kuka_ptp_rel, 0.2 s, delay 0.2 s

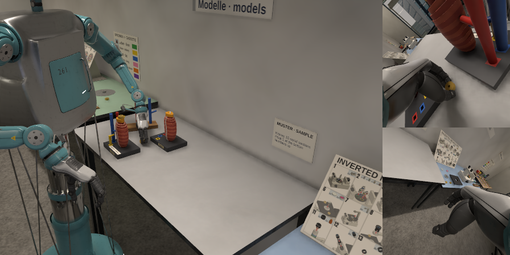R joints -17 58 -5 120 30 -53 36, 367 -370 176, 1 0 -100, 100 0 1, 65, tips 15 7 125, 21 87 126, 4 87 125. L joints -8 63 -43 94 -82 19 110, 249 326 17, 0 -1 -100, -58 82 -1, 19, tips 15 -28 124, 21 -64 125, 4 -60 125. Torso joints 492. Base. Camera 851 -1048 750, -22 89 -41, 97 25 0

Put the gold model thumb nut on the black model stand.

R: GRIP(65.4)
L: PTP_REL {A1 -0.07, A2 1.23, A3 -0.25, A4 1.47, A5 -0.76, A6 -0.47, A7 1.70}
L: GRIP(4.5)
